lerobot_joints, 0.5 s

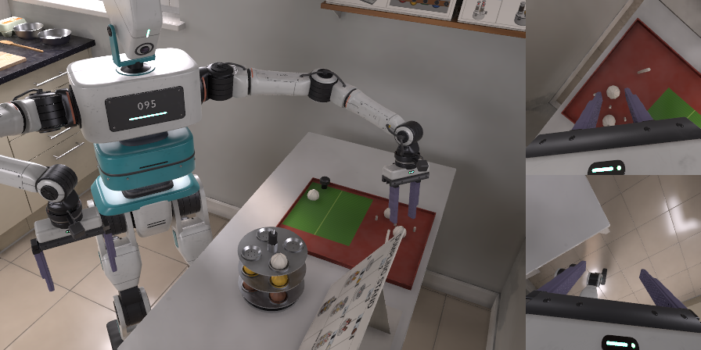R joints 112 56 -115 116 -82 79 -124, 409 -251 938, 0 0 -100, 1 -100 0, 128. L joints 81 72 -93 54 -80 69 -25, 485 642 862, 20 -2 -98, -8 -100 1, 54. Torso joints 365. Base. Camera 1292 -235 1758, -74 37 -56, 44 90 2
{"right_j1.pos": 111.9, "right_j2.pos": 55.5, "right_j3.pos": -115.1, "right_j4.pos": 115.6, "right_j5.pos": -81.7, "right_j6.pos": 78.7, "right_j7.pos": -123.9, "right_grip.pos": 100, "left_j1.pos": 80.7, "left_j2.pos": 72.5, "left_j3.pos": -92.5, "left_j4.pos": 53.6, "left_j5.pos": -80.1, "left_j6.pos": 68.7, "left_j7.pos": -25.4, "left_grip.pos": 42, "t1.pos": 365.3, "forward.pos": 0.0, "left.pos": 0.0, "turn_left.pos": 0.0}

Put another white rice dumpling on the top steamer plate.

{"right_j1.pos": 111.9, "right_j2.pos": 55.5, "right_j3.pos": -115.1, "right_j4.pos": 115.6, "right_j5.pos": -81.7, "right_j6.pos": 78.7, "right_j7.pos": -123.9, "right_grip.pos": 100, "left_j1.pos": 78.9, "left_j2.pos": 72.3, "left_j3.pos": -92.7, "left_j4.pos": 53.5, "left_j5.pos": -79.4, "left_j6.pos": 66.3, "left_j7.pos": -25.7, "left_grip.pos": 42, "t1.pos": 365.3, "forward.pos": -0.2, "left.pos": 0.0, "turn_left.pos": 0.0}
